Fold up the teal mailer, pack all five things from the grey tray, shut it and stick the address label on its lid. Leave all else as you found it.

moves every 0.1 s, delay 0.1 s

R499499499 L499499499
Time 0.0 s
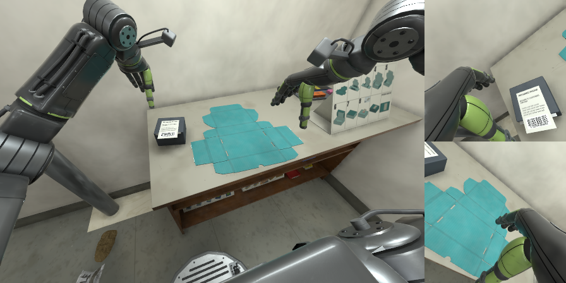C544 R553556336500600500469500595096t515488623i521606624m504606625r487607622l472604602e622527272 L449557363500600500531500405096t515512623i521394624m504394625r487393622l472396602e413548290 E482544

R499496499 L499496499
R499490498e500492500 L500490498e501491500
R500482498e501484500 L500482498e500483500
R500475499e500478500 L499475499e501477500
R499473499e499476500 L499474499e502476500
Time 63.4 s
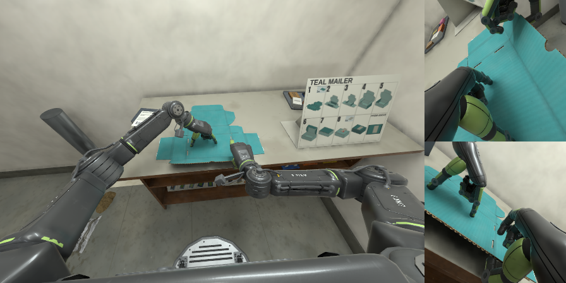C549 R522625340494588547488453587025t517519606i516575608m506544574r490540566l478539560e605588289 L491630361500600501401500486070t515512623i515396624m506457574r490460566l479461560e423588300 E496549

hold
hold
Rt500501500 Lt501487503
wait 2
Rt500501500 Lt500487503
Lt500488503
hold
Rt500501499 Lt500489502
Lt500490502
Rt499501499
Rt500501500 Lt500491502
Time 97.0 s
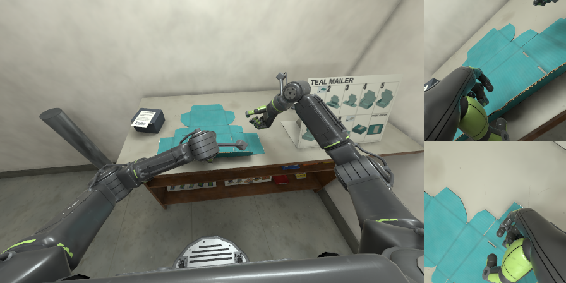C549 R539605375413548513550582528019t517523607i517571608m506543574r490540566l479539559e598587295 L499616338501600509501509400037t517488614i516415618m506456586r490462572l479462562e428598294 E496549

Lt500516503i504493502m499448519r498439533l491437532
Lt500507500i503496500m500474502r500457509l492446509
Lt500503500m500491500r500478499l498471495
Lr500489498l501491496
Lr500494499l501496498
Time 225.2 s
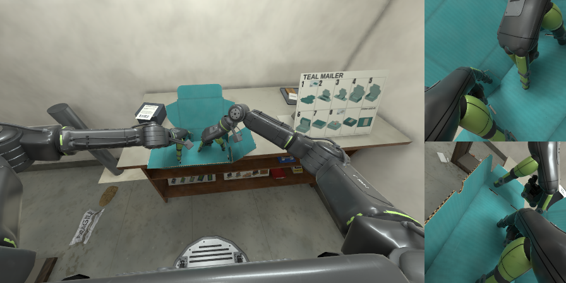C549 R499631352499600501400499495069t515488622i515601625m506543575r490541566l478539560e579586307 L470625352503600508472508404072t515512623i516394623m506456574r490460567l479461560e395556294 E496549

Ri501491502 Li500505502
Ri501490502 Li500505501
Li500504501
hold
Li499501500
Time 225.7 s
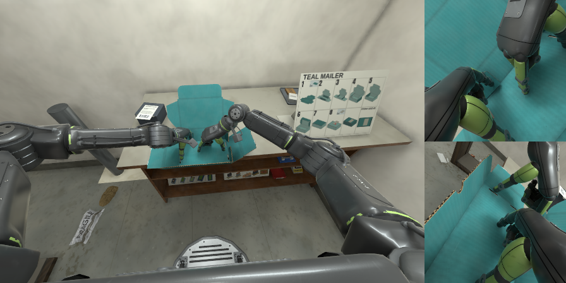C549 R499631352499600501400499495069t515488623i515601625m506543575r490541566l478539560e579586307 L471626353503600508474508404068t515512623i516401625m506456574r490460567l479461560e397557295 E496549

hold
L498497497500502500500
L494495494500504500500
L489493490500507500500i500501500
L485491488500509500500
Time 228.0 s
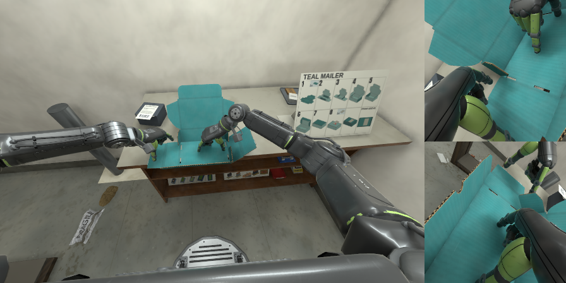C549 R499630353499600501400499495069t515488623i515601625m506543575r490541566l478539560e579585307 L448623348504600507451508413071t515512623i515395624m506456574r490460567l479461560e380549277 E496549

hold
hold
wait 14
L500498494502497499500
L499496489504494498500
L498493485506491498500
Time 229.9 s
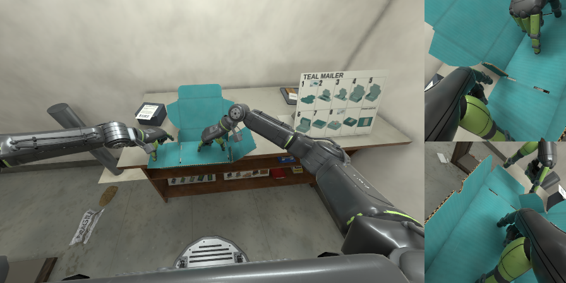C549 R499630352499600501400499495069t515488623i515601625m506543575r490541566l478539560e579585307 L448623347505600508453509412071t515512623i515395624m506456574r490460567l479461560e379550276 E496549

L498492483507490497500
L498492482508489497500
L499494482508489497500
L501497483508488498500
L503499484507488498500e498510495
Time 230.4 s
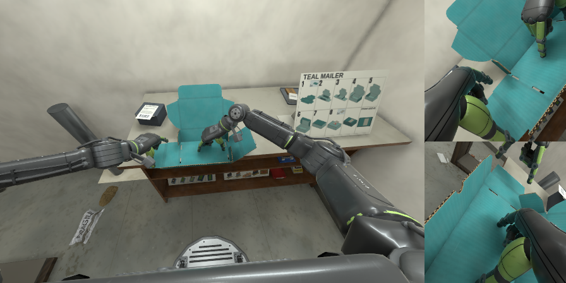C549 R499630353499600501400499495069t515488623i515601625m506543575r490541566l478539560e579585308 L447619339507597522471524407071t515512623i515395624m506456574r490460567l479461560e374557266 E496549

Rt501504500 L504500484507489499500
L506501484508489499500
Rt501504501 L512501490507491499500
Rt501505502 L517502496506493499500
L517501500505496500500
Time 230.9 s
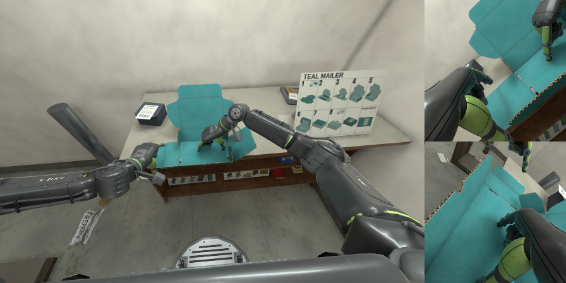C549 R499630353499600501400499495070t515488622i515601625m506543575r490541566l478539560e579585308 L449619332504593537491537408071t515512623i515395624m506456574r490460567l479461560e375563267 E496549

Rt501505501 L514500500503498500500
L508500500
L504500500
hold
hold
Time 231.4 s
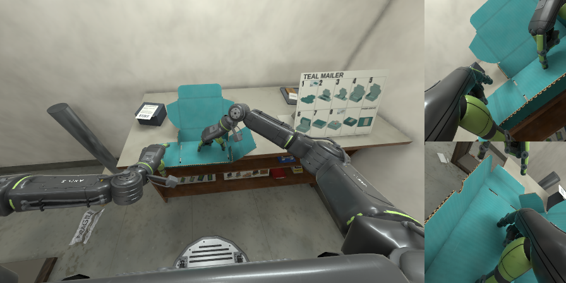C549 R499630353499600501400499495069t515488622i515601625m506543575r490541566l478539560e579585308 L455619332503591542495542409071t515512623i515395624m506456574r490460567l479461560e379568273 E496549

Ri501490503
hold
L500500500
Ri501490502 L499500501
Ri501491502
Rt500504501
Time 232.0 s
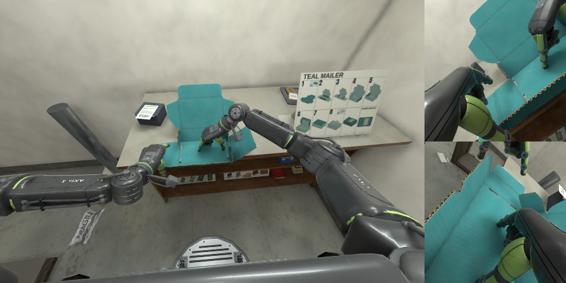C549 R499630353499600501400499495069t515488622i516601625m506543575r490541566l478539560e579585308 L454620332503591542495542409071t515512623i515395624m506456574r490460567l479461560e379568273 E496549

R503509498
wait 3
L501500504
Ri500491502 L501500510
L501499515e504496508
L501497518
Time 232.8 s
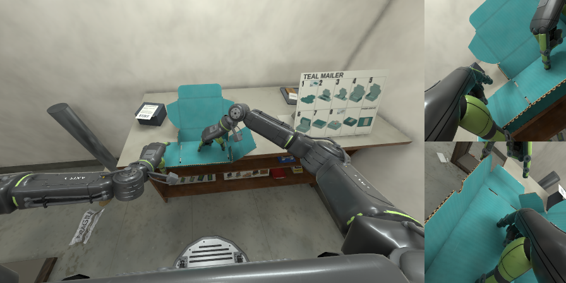C549 R499630353499600501400499495069t515489623i515601625m506543575r490541566l478539560e579585308 L454620335503591542495542409072t515512623i515395624m506456574r490460567l479461560e379568273 E496549

L500495519
R503508499 L500493519501499500500
L502493517501498500500
L506492516502497500500t501499500
Ri501492502 L509492514503496500500
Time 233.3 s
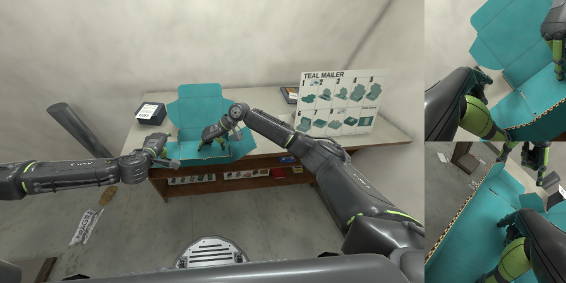C549 R499629353499600501400499495068t515489623i515601625m506543575r490541566l478539560e579585308 L455617345502591542497542410073t514513623i515395624m506456574r490460567l479461560e381565277 E496549

L510493513503496500500e513500516
L513493511503495500500
L516494508503495500500
R503509498t500503500 L518496505503494501500t502498501
L519496504504494501500
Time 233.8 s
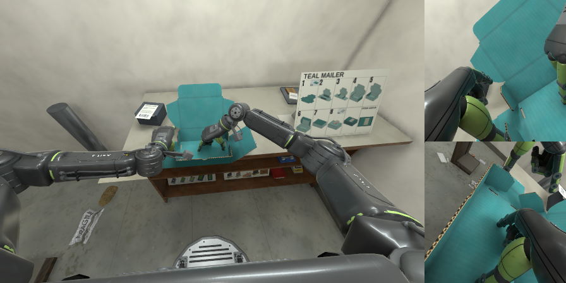C549 R499630353499600501400499495068t515489623i516601625m506543575r490541566l478539560e579585308 L461614351498588547504547412072t514513622i515395624m506456574r490460567l479461560e389567286 E496549

R503508498 L519499500502494500500
L518502496501494500500
L518503493500495500500e522507514
L517504491500496500500t502500499
L515505490500496500500
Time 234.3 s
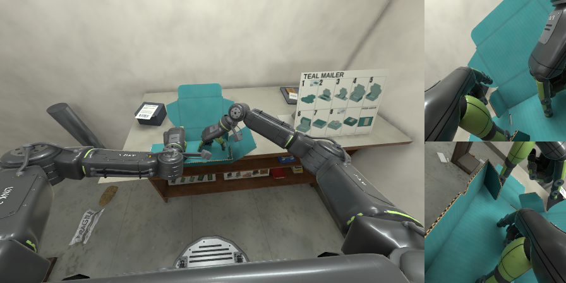C549 R499630352499600501400499495068t515489622i515602625m506543575r490541566l478539560e579585307 L470614350493587549513550414070t515511623i515395624m506456574r490460567l479461560e400572295 E496549

L513506489500497500500t501501499
L510504491500498501500
L507504492t501499500
L504502496500499500500t501497501
L501500498
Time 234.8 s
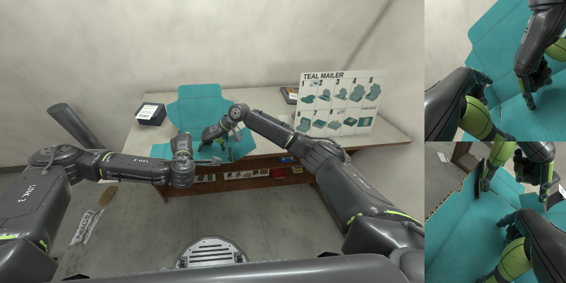C549 R499630352499600501400499495068t515489622i515602625m506543575r490541566l478539560e579585307 L475617345491587549516550415069t516509623i515395624m506456574r490460567l479461560e408576298 E496549

hold
hold
hold
Rt501503501 L500499500t499501499
L499499501
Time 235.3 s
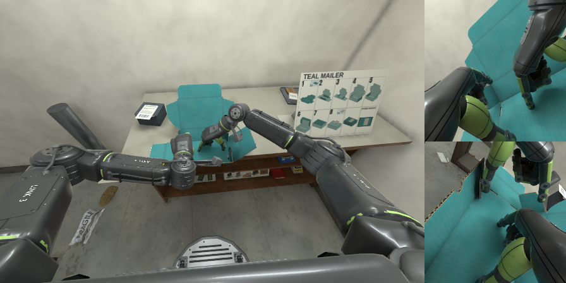C549 R499630352499600501400499495068t515489622i515602625m506543575r490541566l478539560e579585307 L475617345491587549517549415066t517507624i515395624m506456574r490460567l479461560e408577298 E496549

L496497504500501500500
L492494508500503500500t499501500
L486492511501505500500e480486492
Rt501503500 L481491512501507500500
L478493509499508500500t500503500
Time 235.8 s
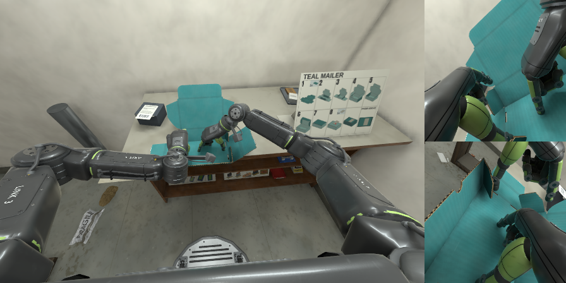C549 R499630352499600501400499495068t515489623i515601625m506543575r490541566l478539560e579585307 L471615349493587550512550414067t515508623i515395624m506456574r490460567l479461560e403574296 E496549

R503509498 L476495504498509500500t500504500
Rt501504501i500492501 L477498498499510500500t500504500
L480501495499511500500
L486503494498509500500
R503509499 L491502495498507500500e486492486
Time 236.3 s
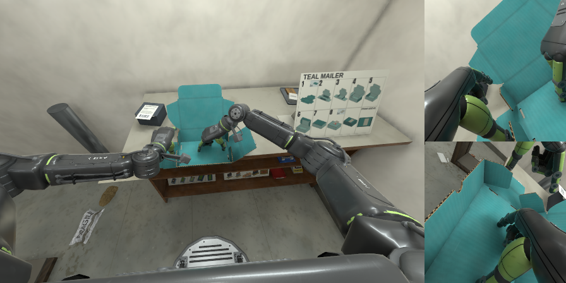C549 R499630352499600501400499495069t515488622i515601624m506543575r490541566l478539560e580585307 L459614350502588548496548412072t515512623i515395624m506456574r490460567l479461560e387567284 E496549

Ri501491502 L497501497
Ri500490503
hold
hold
hold
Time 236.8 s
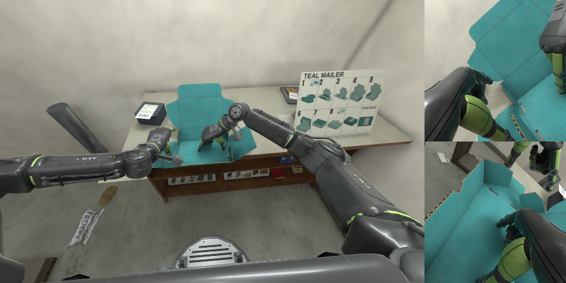C549 R499629353499600501400499495068t515489622i515601625m506543575r490541566l478539560e579585308 L458614349504589546492546412072t515512623i515395624m506456574r490460567l479461560e383564280 E496549

hold
Ri501491502
Rt501503500
Ri501492501
R503508498
Rt501504501i500492502
Ri500491502
Ri500490502
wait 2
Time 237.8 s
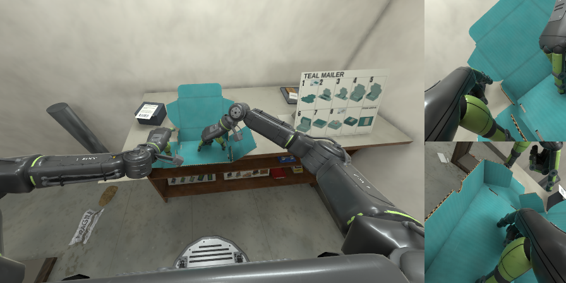C549 R499629352499600501400499495068t515489622i515601625m506543575r490541566l478539560e580585307 L458614349504589546492546412072t515512623i515395624m506456574r490460567l479461560e383564280 E496549

Rt502504501
hold
hold
hold
hold
hold
Rt502503500
Ri501490502
Rt503503501
Rt503504501
hold
hold
R503509498
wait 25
L498496500499501496500
L495491499498501492500
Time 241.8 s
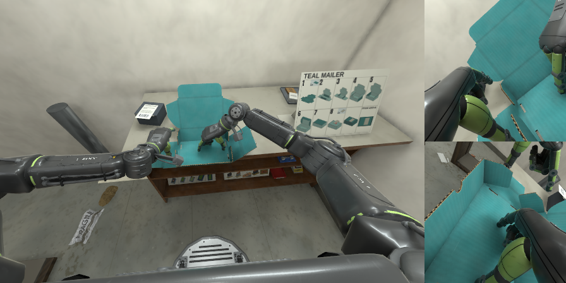C549 R499629353499600501400499495068t516489622i516601625m506543575r490541566l478539560e579585308 L458614349505589546492546412072t515512623i515395624m506456574r490460567l479461560e383564280 E496549

L493487498497501489500
L492486498496502487500
L492485499495502486500
Ri500490502 L492487500495502486500
L493488502495502485500e490490483
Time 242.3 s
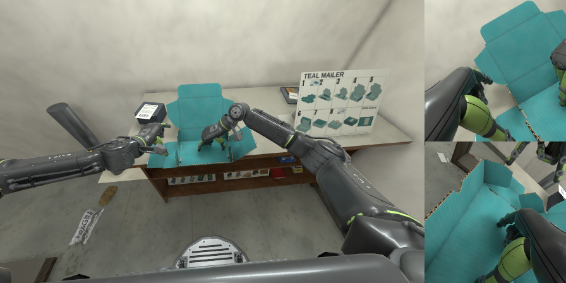C549 R499629353499600501400499495068t516489622i515601625m506543575r490541566l478539560e579585308 L455607348526588539500541409072t515512623i515395624m506456574r490460567l479461560e377561271 E496549

L494491502495501485500
L496494502496501486500
L498497502496502486500
L499499503495502486500
L500499503495502486500
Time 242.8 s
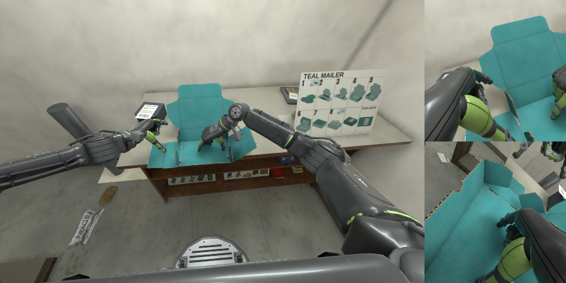C549 R499630353499600501400499494068t516489622i515601625m506543575r490541566l478539560e579585308 L453604349550581530507532405072t515512623i515395624m506456574r490460567l479461560e373559264 E496549

L500500502495502486500
L500500502496501486500
L500500502496501485500
L500500502495502485500
L499501502495502486500
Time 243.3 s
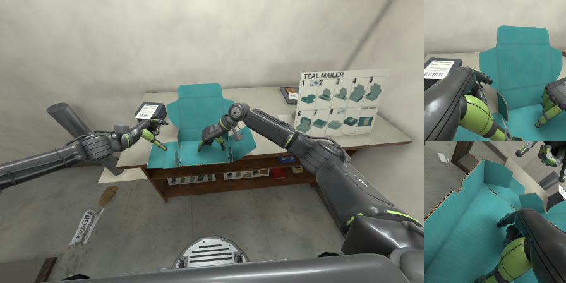C549 R499630353499600501400499494068t516489622i515601625m506543575r490541566l478539560e579585308 L453604350572566522511520403072t515512623i515395624m506456574r490460567l479461560e372560262 E496549

L500500503496502486500
L500500502495502486500
L500500502495501486500
L503503502496501486500
L508507503496502486500
